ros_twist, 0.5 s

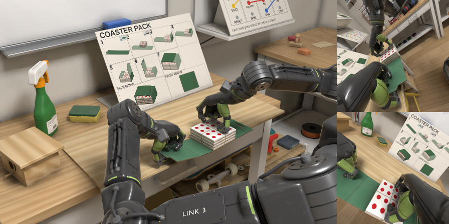R 513 -29 46, 2 18 -98, 100 4 2, 30, tips 16 16 107, 16 78 108, 6 44 74, -10 40 66, -21 39 60. L 498 139 24, 2 -17 -98, -13 98 -17, 18, tips 17 -24 106, 17 -70 107, 6 -43 74, -10 -40 66, -21 -39 60. Base. Camera -166 672 615, 69 -55 -47, -62 -78 0

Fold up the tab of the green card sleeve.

right_twist: {linear: {x: 0.000, y: -0.001, z: 0.000}, angular: {x: 0.00, y: 0.00, z: 0.00}}
right_gripper: {position: 0.031}
right_thumb: {thumb_x: 0.000, thumb_y: 0.000, thumb_z: 0.000}
right_index: {index_x: 0.000, index_y: 0.000, index_z: 0.000}
right_middle: {middle_x: 0.000, middle_y: 0.000, middle_z: 0.000}
right_ring: {ring_x: 0.000, ring_y: 0.000, ring_z: 0.000}
right_little: {little_x: 0.000, little_y: 0.000, little_z: 0.000}
left_twist: {linear: {x: -0.001, y: 0.012, z: -0.029}, angular: {x: 0.48, y: 0.07, z: -0.01}}
left_gripper: {position: 0.016}
left_thumb: {thumb_x: 0.001, thumb_y: -0.005, thumb_z: -0.001}
left_index: {index_x: 0.000, index_y: 0.000, index_z: 0.000}
left_middle: {middle_x: 0.000, middle_y: 0.000, middle_z: 0.000}
left_ring: {ring_x: 0.000, ring_y: 0.000, ring_z: 0.000}
left_little: {little_x: 0.000, little_y: 0.000, little_z: 0.000}
cmd_vel: {linear: {x: 0.000, y: 0.000}, angular: {z: 0.000}}
